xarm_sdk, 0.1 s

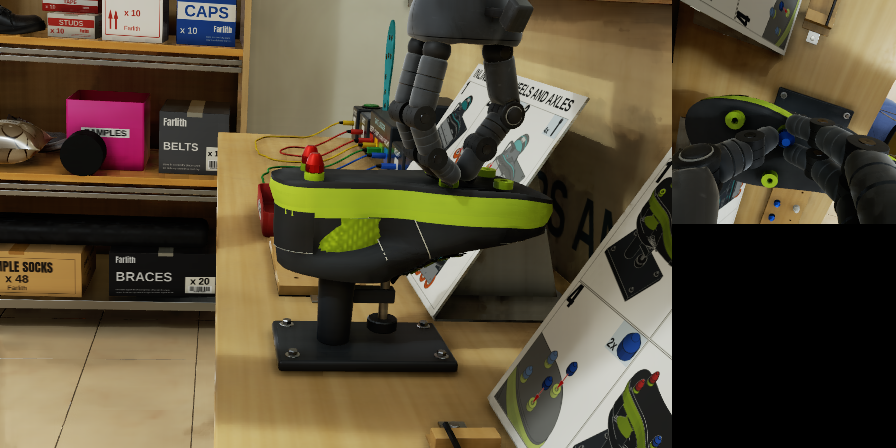R 699 -171 210, 0 0 -100, -97 -25 0, 5, tips 0 -16 176, 15 11 177, -15 11 177. Base. Camera 473 -968 359, 14 96 -26, 99 -13 7
arm.set_servo_cartesian([699.4, -170.6, 209.5, -179.8, 0.0, -75.4])
arm.set_gripper_position(26)
arm.move_thumb(0.0, -16.4, 176.4)
arm.move_index(15.2, 10.8, 177.3)
arm.move_middle(-15.2, 10.5, 177.1)
base.move(0.0, 0.0, 0.0)

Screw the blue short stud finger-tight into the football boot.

arm.set_servo_cartesian([699.5, -171.8, 209.2, -179.9, 0.0, -100.9])
arm.set_gripper_position(0)
arm.move_thumb(0.0, -10.0, 174.0)
arm.move_index(15.2, 7.5, 176.0)
arm.move_middle(-15.2, 8.0, 176.3)
